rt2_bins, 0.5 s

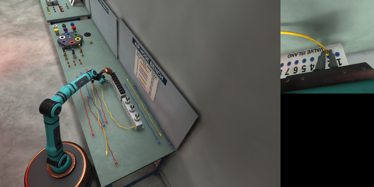R 816 336 58, 66 -13 -74, 20 98 0, 13. Base. Camera 204 -811 1450, 45 45 -77, 78 -62 9

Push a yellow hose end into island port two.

0 134 127 128 128 128 126 255 128 128 128
